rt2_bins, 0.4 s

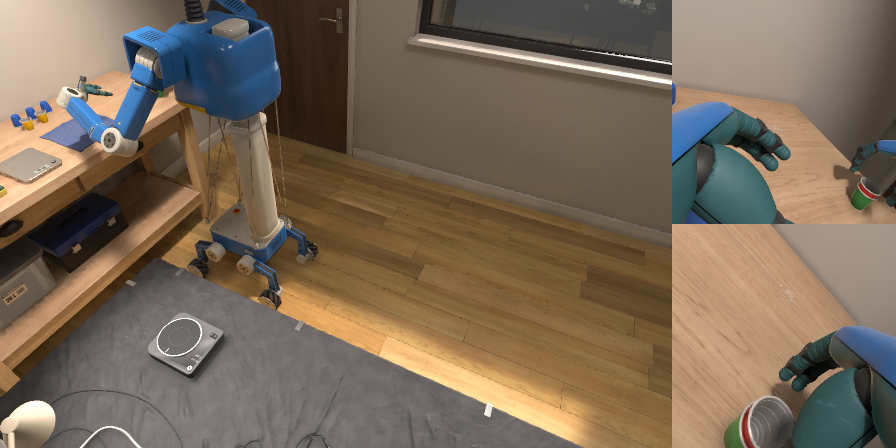R 582 -155 215, -2 -3 -100, 100 5 -2, 80, tips 15 0 124, 21 94 126, 4 95 125. L 528 166 321, -16 -89 -42, -99 17 0, 70, tips 15 -5 125, 21 -89 125, 4 -90 126. Base. Camera -1186 1266 1169, 33 -65 -68, -89 -45 0

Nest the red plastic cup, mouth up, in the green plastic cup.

0 114 128 173 128 128 128 41 128 128 128 128 128 128 128 128 128 128 128 128 128 128 128 69 128 128 128 128 128 128 128 128 128 128 128 128
